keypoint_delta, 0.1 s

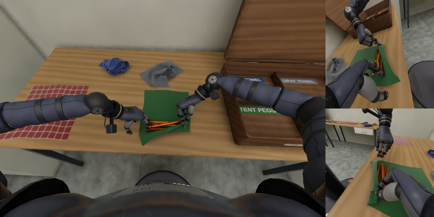R 98 562 279, -5 85 -53, -99 2 11, 0, tips 13 39 125, 17 48 125, 6 45 63, -10 43 56, -22 42 51. L -108 550 236, 1 98 -19, -90 -7 -43, 49, tips 15 -11 124, 24 -75 125, 6 -75 126, -10 -40 66, -21 -39 60. Base. Head 0 58. Camera 620, 0 85 53, 100 0 0

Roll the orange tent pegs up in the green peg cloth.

R500500500t503522492i503482492m500500500r500501500l500500500 L497505473507506525497499526t500499500i500501500m500502500r500500499l500500500 B500500500 E500500
